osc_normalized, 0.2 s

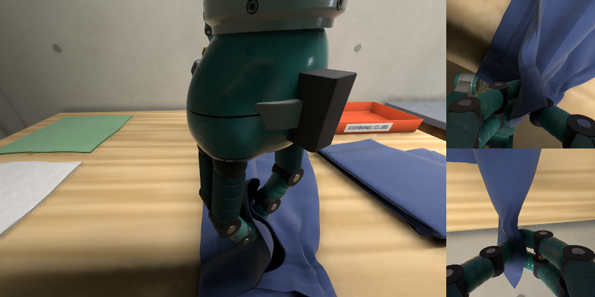R 654 -195 263, 52 -5 -85, 24 97 8, 0, tips 0 -13 144, 12 2 146, -12 2 146. L 280 -92 124, 2 -5 -100, 17 -98 6, 0, tips 0 7 146, 12 -2 147, -12 -5 147. Base. Head -20 32. Camera 192 -31 265, 80 -29 -53, -34 -94 0

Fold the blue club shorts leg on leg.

[0.000, 0.000, 0.000, 0.000, 0.000, 0.000, 1.00, 0.000, 0.000, 0.000, 0.000, 0.000, 0.000, 0.000, 0.000, 0.000, 0.000, 0.000, 0.000, 0.000, 0.000, 0.000, 1.00, 0.000, 0.000, 0.000, 0.000, 0.000, 0.000, 0.000, 0.000, 0.000, 0.000, 0.000, 0.000, 0.000, 0.000]
